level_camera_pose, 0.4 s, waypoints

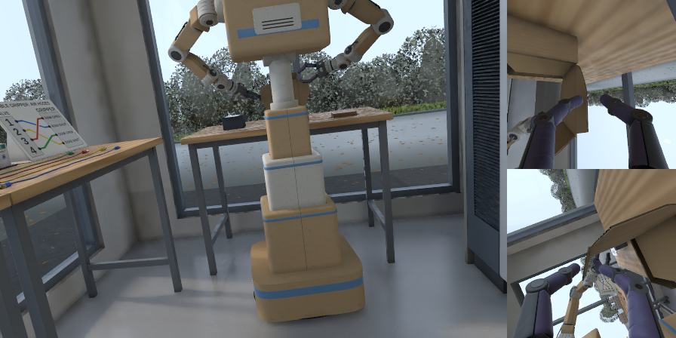R 271 -60 2086, -91 17 37, 1 91 -41, 29, tips 0 -25 145, 0 20 146. L 16 26 2113, 75 47 46, -52 0 85, 25, tips 0 21 146, 0 -21 146. Base. Camera 1004, -3 20 98, 99 13 0
R568485771409517537501591459029t500500500i500500500 L504507778575547546448500585025t500500500i500500500 B500500500

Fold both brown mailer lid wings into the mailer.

R580487775413528540485563424026t500504500i500501500 L504507778575547546448500585026
